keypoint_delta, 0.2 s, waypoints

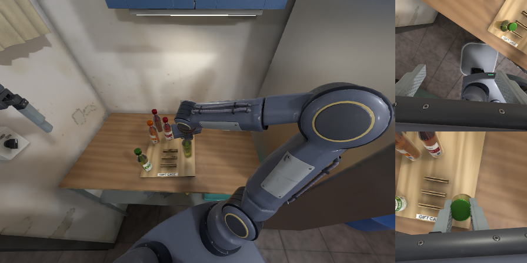R -54 467 392, -11 91 40, 96 0 27, 25. L -425 233 199, 0 100 0, 91 0 42, 110. Base. Head -25 48. Camera 707, 0 74 67, 100 0 0

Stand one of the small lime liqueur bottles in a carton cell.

R518481520528499511481499496 L500500500500500500500500500 B500500500
